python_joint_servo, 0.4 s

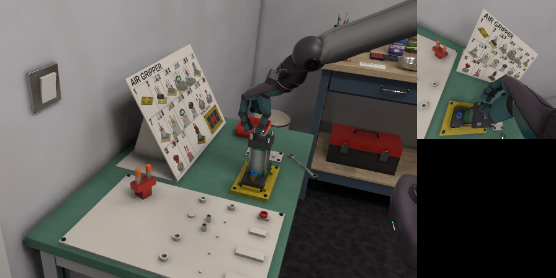R joints 6 6 8 112 -27 31 43, 513 -18 165, -2 1 -100, 93 -36 -2, 14, tips 15 32 124, 24 61 126, 6 62 126, -10 40 66, -21 39 60. Torso joints 634. Base. Camera 344 881 588, 27 -85 -46, -94 -33 6
arm.servo_j([0.107, 0.104, 0.132, 1.963, -0.479, 0.533, 0.743])
arm.gripper.move(0.014)
arm.move_thumb(0.015, 0.032, 0.124)
arm.move_index(0.024, 0.061, 0.126)
arm.move_middle(0.006, 0.062, 0.126)
arm.move_ring(-0.010, 0.040, 0.066)
arm.move_little(-0.021, 0.039, 0.060)
torso.move(0.634)
base.move(0.000, 0.000, 0.000)

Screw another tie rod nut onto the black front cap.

arm.servo_j([0.533, 0.125, 0.409, 1.942, 0.273, 0.486, -0.495])
arm.move_index(0.024, 0.062, 0.126)
